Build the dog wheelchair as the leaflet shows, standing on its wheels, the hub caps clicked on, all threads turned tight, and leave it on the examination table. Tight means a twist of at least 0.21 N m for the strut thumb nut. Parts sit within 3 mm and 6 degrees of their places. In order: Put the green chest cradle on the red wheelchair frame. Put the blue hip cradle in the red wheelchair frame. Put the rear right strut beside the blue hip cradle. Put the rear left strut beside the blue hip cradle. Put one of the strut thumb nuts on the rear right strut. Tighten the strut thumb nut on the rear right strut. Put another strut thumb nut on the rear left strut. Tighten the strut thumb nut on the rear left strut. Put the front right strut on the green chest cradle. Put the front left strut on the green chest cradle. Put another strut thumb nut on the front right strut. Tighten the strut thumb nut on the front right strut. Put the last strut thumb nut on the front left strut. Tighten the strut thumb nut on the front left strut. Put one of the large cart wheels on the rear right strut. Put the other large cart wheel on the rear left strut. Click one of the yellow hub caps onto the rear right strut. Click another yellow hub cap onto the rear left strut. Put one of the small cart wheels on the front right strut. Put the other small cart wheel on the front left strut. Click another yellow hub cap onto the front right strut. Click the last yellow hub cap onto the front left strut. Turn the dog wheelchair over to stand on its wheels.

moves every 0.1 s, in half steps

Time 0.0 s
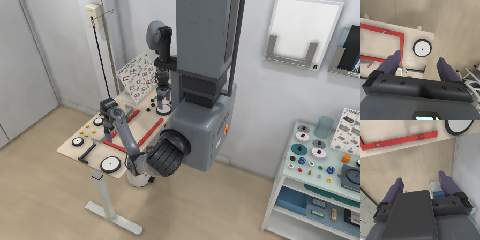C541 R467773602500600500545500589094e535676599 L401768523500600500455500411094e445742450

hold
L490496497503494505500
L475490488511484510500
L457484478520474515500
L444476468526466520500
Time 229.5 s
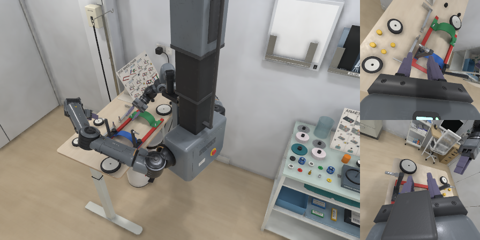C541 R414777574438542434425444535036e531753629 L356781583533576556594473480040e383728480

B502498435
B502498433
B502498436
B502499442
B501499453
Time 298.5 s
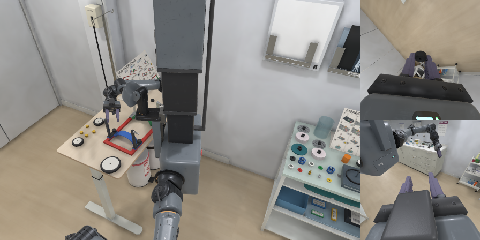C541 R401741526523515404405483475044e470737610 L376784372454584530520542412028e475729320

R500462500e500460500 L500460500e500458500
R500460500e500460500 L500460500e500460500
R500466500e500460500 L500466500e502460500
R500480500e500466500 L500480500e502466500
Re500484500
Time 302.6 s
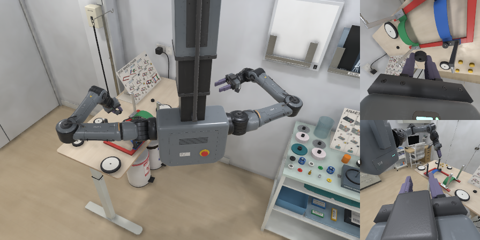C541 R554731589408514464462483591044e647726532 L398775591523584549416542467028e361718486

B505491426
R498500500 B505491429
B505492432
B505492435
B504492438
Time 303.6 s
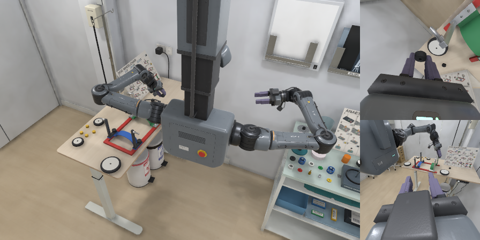C541 R604731559402514510507483598044e661726466 L466775633543584533410542509028e385718557

B503496465
B502497470
B502497475
B501498480
B501498485
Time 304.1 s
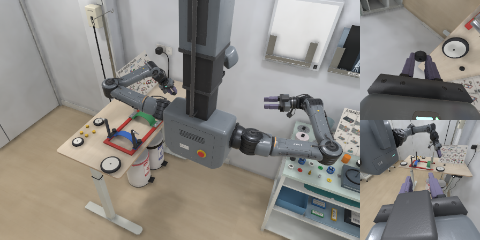C541 R613731550403515521518483597044e659726451 L484775638546584528412542519028e395718571

B501499491
B500499496
hold
hold
hold
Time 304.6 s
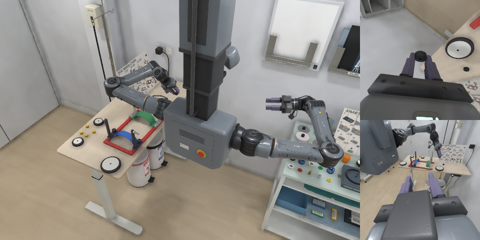C541 R614731548404514522520483597044e659726448 L487775638547584528412542521028e397718573

hold
L476496486501506510500
L450490471501514520500
L431486462502518527500
L419480458503520533500
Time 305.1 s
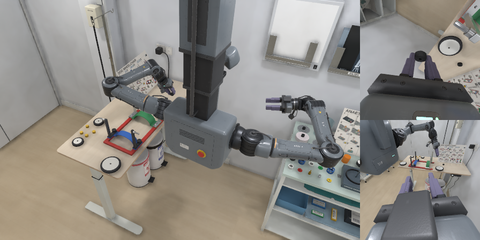C541 R614731548404514522520483597044e659726448 L478773633538589525409530529028e395714568

L409466455505526537500e487440446
L401450458509528538500e499398421
L397438473515524536500e507394408
L396434491519516535500e513412409
L390442509522500531500e513438419
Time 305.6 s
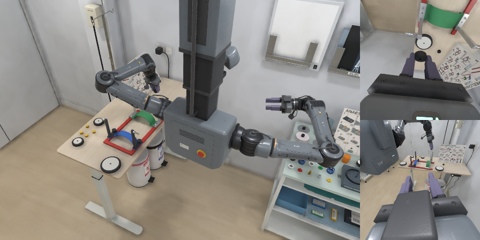C541 R614731548404514522520483597044e659726448 L450759625512594532413494550028e395691547

L380460518522484529500
L378492521523468523500
L382524522522454517500
L392552521519446511500
L404572519517444506500
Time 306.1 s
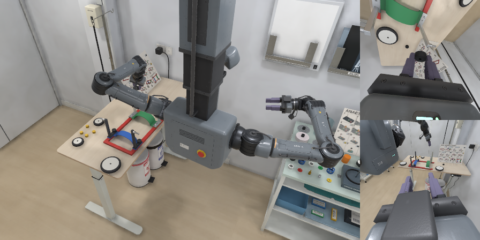C541 R614731548404514522520483597044e659726448 L418760631481586547406470516028e395687536

L419592513512448502500
L432604507508452497500
L443612500505456495500
L456618496501460490500
L470622498502464486500
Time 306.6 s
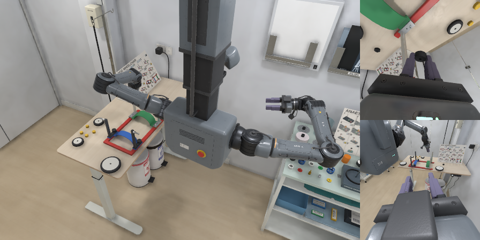C541 R614731548404515522520483597044e659726448 L400788633464584540408473473028e393695548

L483620508505468480500
L498610530514472472500
L511594550523476469500
L513576540517486476500
L510558518510494489500
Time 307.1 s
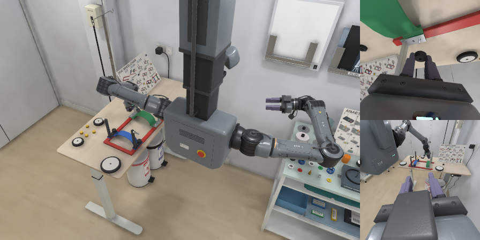C541 R614731548404515522520483597044e659726448 L399815641473587542413498450028e392707559

L505534505
hold
hold
hold
L502504498499500496500
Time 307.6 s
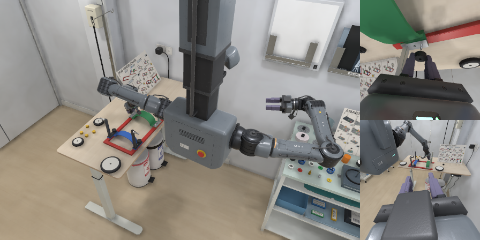C541 R614731548404514522520483597044e659726448 L399819642474586543414499449028e393709560

L502508498
L500510500500500498500
L502510500
L500510500
L500512500
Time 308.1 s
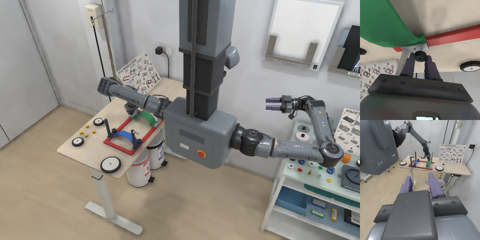C541 R614731548404514522520483597044e659726448 L399822641476587543414501449028e393710561

hold
hold
hold
L500510500
L500518500
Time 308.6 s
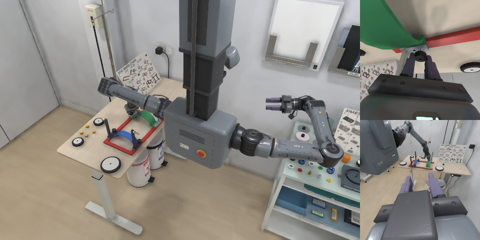C541 R614731548404514522520483597044e659726448 L399823642476587543414501449028e393710562

L500514500
hold
hold
hold
L500506500500504498500
L502504500500518498500
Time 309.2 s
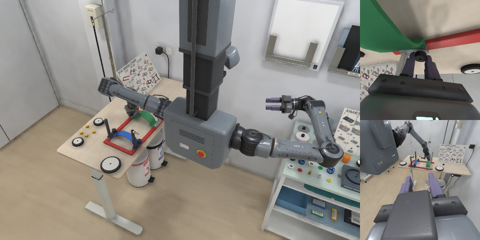C541 R614731548404514522520483597044e659726448 L399825641476587543413501450028e393711562

L502504500500534500500
L502504500500544500500
L502504500500550500500
L502504500498556500500
L502504500498560500500
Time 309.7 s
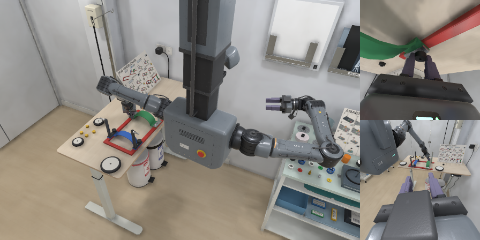C541 R614731548404514522520483597044e659726448 L400825642497587549400502490028e393706559

L502504500500566500500
L504504501500572500500
L504504499500576502500
L502504498500578502500
L502504498500580502500
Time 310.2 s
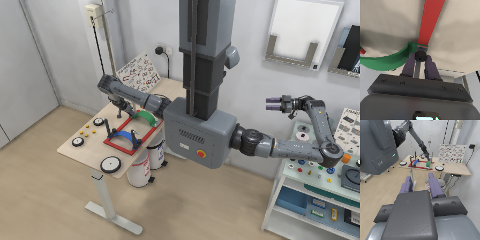C541 R614731548404514522520483597044e659726448 L401825641529587540417502556028e394707563

L502504498500580502500
L502504498500576502500
L500504498502574500500
L500504498502568500500
L498504498502560502500
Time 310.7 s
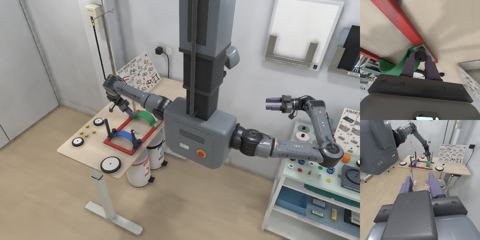C541 R614731548404514522520483597044e659726448 L401825641548587511475502597028e398714574

L498504500502544502500
L498504500502528500500
L498504500502522500500e512524518
L498502500502522502500
L498502500502522502510
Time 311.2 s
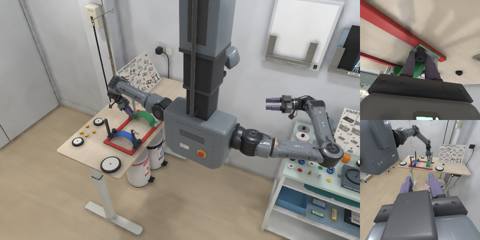C541 R614731548404514522520483597044e659726448 L401825640549587496505502600028e402719581

L498502500500522500509
L498502500500524500500
L498504500502524500500
L498504500502516500500
hold
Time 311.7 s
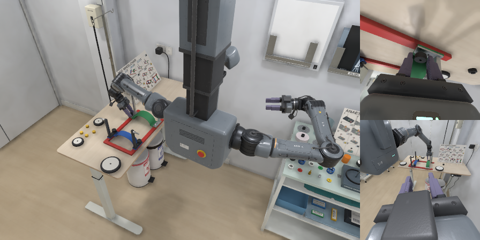C541 R614731548404514522520483597044e659726448 L401825640548587487524501597037e407719588

hold
hold
hold
hold
L500500502500492500500
L500500502500484500500
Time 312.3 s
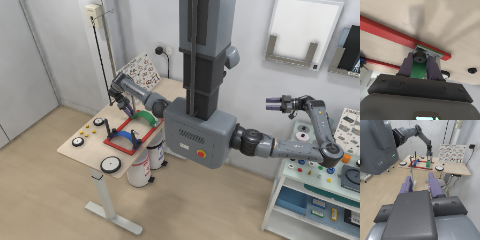C541 R614731548404514522520483597044e659726448 L401825640548587488522501597037e407719587

L502500500500480498500
L502500500502480498500
L502500500502482500500e482500473
L504500501500480500500
L502498502500478500500
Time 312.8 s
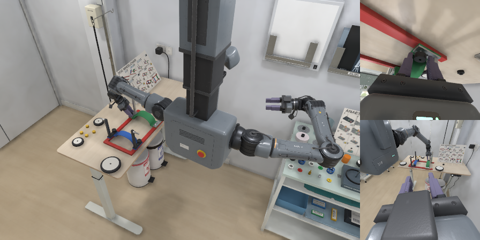C541 R614731548404514522520483597044e659726448 L401825640549587498503500600037e401720580

L502500502500476498500
L500500502500474500500e491478481
L500500502500474500500
L498500502500468500500
L499500504500446500500
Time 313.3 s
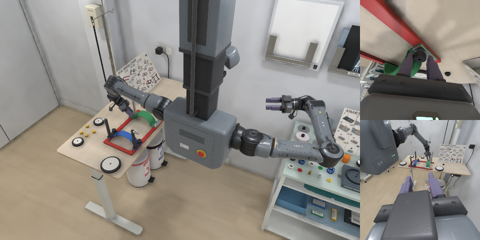C541 R614731548404514522520483597044e659726448 L402825641548587511478500597037e398715574

L497498504502424500500e482462453
L497500504502410500500
L495500503500402498500
L495500505500402498500
L494500503500402500500
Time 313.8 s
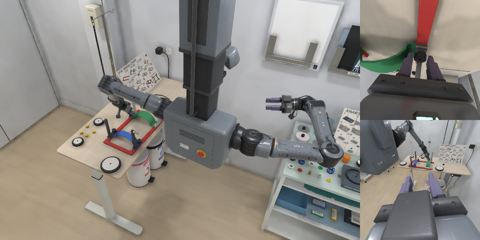C541 R614731548404514522520483597044e659726448 L401825642524587544412500548037e393707562

L494498501500406500500
L496498501500414500487
L494500501500424502500
L496500499500432502500
L496500499500438500500
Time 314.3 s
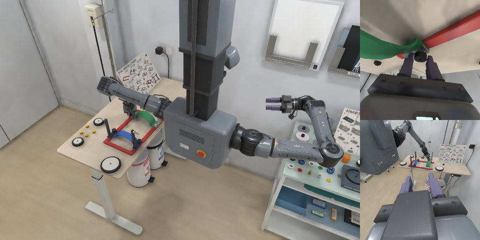C541 R614731548404514522520483597044e659726448 L399825642486587548404500471030e393708561

L498500500500454500500
L500500502500496500500
L502500502500536500493
L504500503500556500504
L504500503500564500500
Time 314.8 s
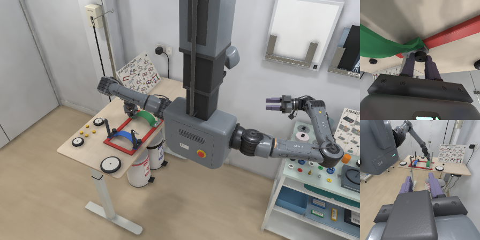C541 R614731548404514522520483597044e659726448 L399825642488587549403500476029e393708560

L504500501500572500500
L506500501500580500500
L506500501500588500500
L506500499500592500500
L504500499500594500500
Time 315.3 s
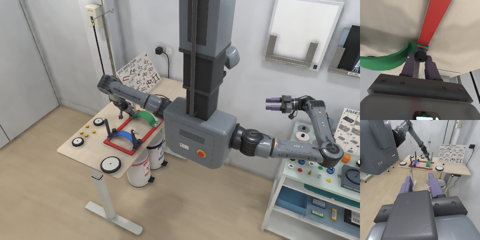C541 R614731548404514522520483597044e659726448 L401825642526587543414500550029e394707562

L502500498500594500500
L502500498502588500500
L500500498502582500500
L500500498502574500500
L498500500502562500510
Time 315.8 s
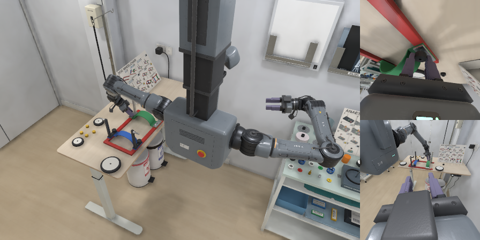C541 R614731548404515522520483597044e659726448 L402825640549587510477501597029e398714575

L498500500502544500508e512532530
L500500502502528500500
L500500502502520500500
L498500500502518500500
L498500500502518500500
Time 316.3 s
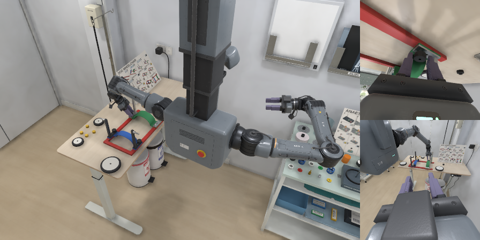C541 R614731548404514522520483597044e659726448 L402825640550587497507500600037e402720581

L500502500500512500500
hold
L500500500
hold
hold
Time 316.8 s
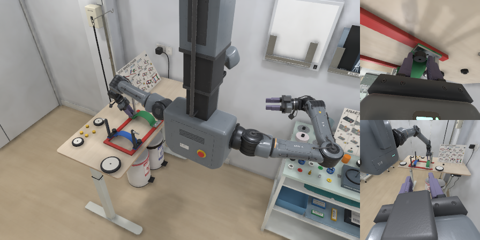C541 R614731548404514522520483597044e659726448 L402825640550587494512500599037e403720583

L500500502500492500500
L500500502500484500500
L500500500500482500500
L500500500500480500500
L500500502500480500500
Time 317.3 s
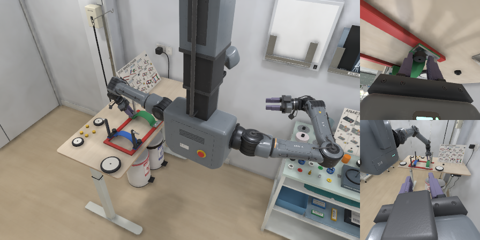C541 R614731548404514522520483597044e659726448 L402825640550587501498500600037e400720579

L500500502500476500500e492474483
L500500502500458500500
L500500502500436500500
L499500506502418500500e481460449
L495500503500406500500
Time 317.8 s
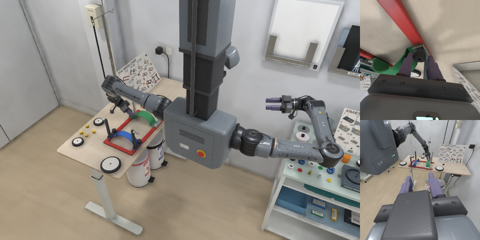C541 R614731548404514522520483597044e659726448 L402825641543587524451500587037e396711569

L495498503500398498500
L495498505502394500500
L494500503500394500500
L494500501500400500487
L494500501500410500500
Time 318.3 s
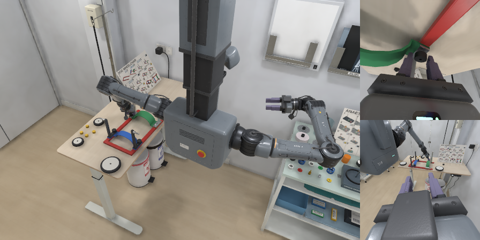C541 R614731548404514522520483597044e659726448 L400825642504587550400500507037e393706559

L494500499500418500500
L494500499500430502500
L496500499500444502500
L498500502500482500500
L502500502500526500500
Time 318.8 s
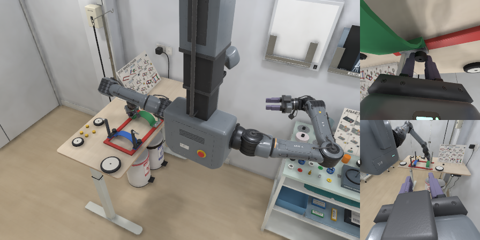C541 R614731548404514522520483597044e659726448 L399825642477587545411500455029e393710562

L504500503500552500493
L504500503500564500504
L504500503500572500500
L504500501500578500500
L504500501500586500500
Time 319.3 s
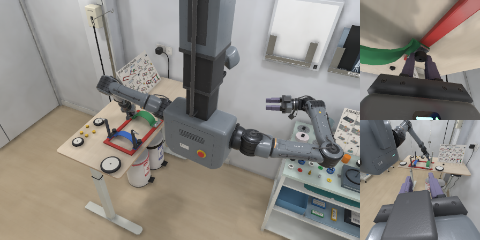C541 R614731548404514522520483597044e659726448 L400825642508586550401500514029e393706560

L504500501500592502500
L504500499500594502500
L502500498500594502500
L500500498502590502500
L500500498502584500500
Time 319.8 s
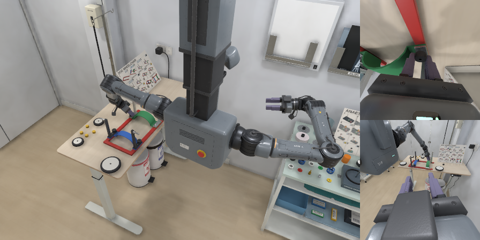C541 R614731548404515522520483597044e659726448 L402825641543587525448501585029e396711569

L498500498502576500500
L498500500502566500510
L498500502502546500508e514536532
L498500502502528500500
L500500502502520500500
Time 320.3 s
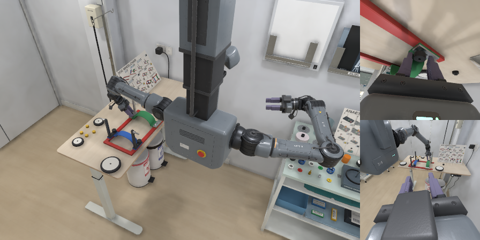C541 R614731548404514522520483597044e659726448 L402825640550587501498500600039e400719579

L498502498500518500500
L498500500500518500500
L500500500500514500500
L502500500500508500500
hold
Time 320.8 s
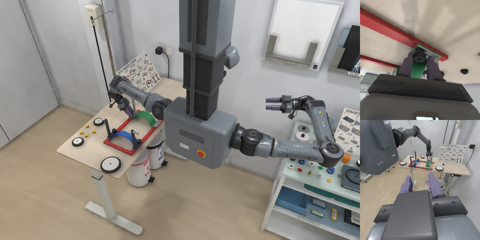C541 R614731548404514522520483597044e659726448 L402825640550587494512500599037e403720583

hold
hold
hold
L498500500500492500500
L500500500500484500500
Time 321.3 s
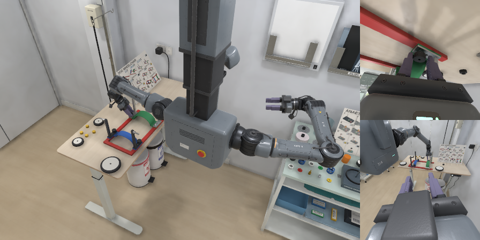C541 R614731548404514522520483597044e659726448 L401825640550587496508500600037e403721583

L502500502500480500500
L502500502500480500500
L500500502500482500500
L500500500500480500500e492476483
L500500502500462500500
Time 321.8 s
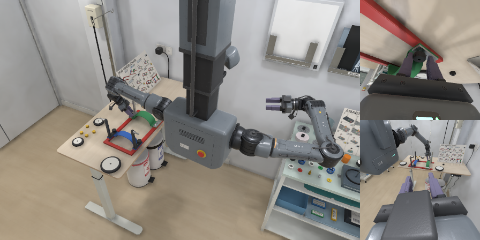C541 R614731548404514522520483597044e659726448 L402826641549587506487500599037e399719577

L497498504500440500500e482460457
L497498504502422500500
L497500504502408500500
L497500506500398498500
L495500505500394498500
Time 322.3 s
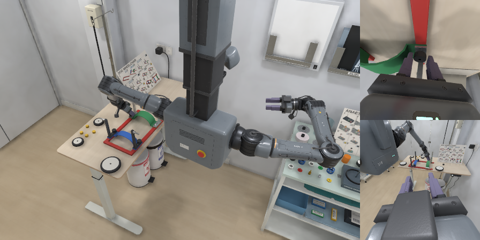C541 R614731548404514522520483597044e659726448 L401826642529587541418500557037e394709563

L494498503500394500500
L494498501500398502488
L494500501500408502500
L494500501500418500500
L494500501502426500500
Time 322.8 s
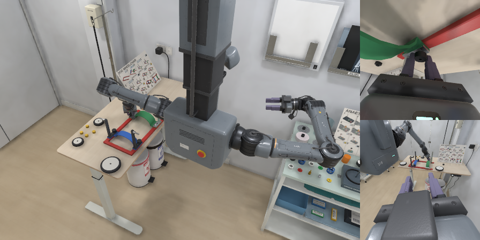C541 R614731548404514522520483597044e659726448 L399825642486587548404500472029e392709559

L496500499500438500500
L500500500500474500494
L502500502500520500500
L504500503500550500500
L504500503500560500500
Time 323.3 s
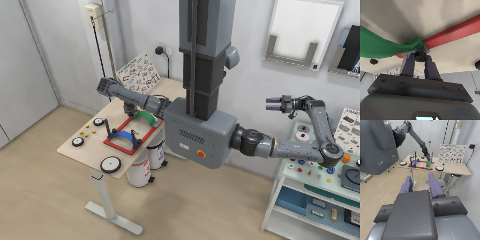C541 R614731548404514522520483597044e659726448 L399825642488586549403500477028e392709560

L504500503500568500500
L504500501500578500500
L504500501500586502500
L504500501500590502500
L504500499500594502500
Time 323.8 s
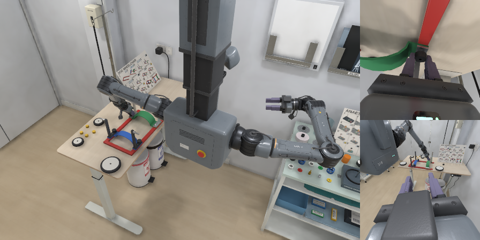C541 R614731548404514522520483597044e659726448 L401825642527587542415501552028e393707561

L502500498500594502500
L500500498502590502500
L500500498502584500500
L498500498502576500500
L498500500502568502510
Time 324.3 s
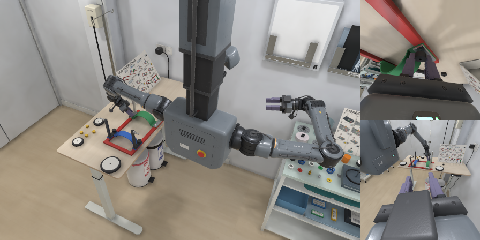C541 R614731548404515522520483597044e659726448 L402825640549586510479501598028e397714573

L498500502502550502509
L497500504502530500500e511530524
L498500502502520500500
L500500498500518500500
L498500498500516500500
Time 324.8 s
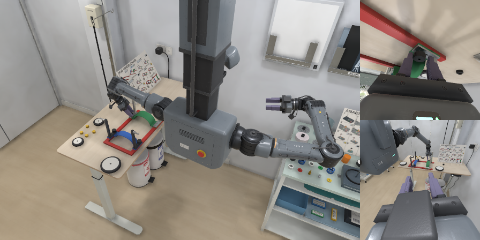C541 R614731548404514522520483597044e659726448 L402825640550587497505500600037e401721580

L500500498500516500500
L500500500500512500500
L500502500
hold
hold
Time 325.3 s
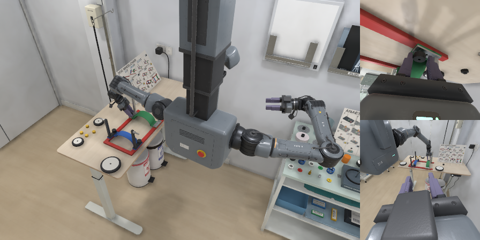C541 R614731548404514522520483597044e659726448 L402825640550587494512500599037e403721583

L498498502500492500500
L500498502500486500500
L502500500500484500500
L502502500500484500500
L502500502500484500500
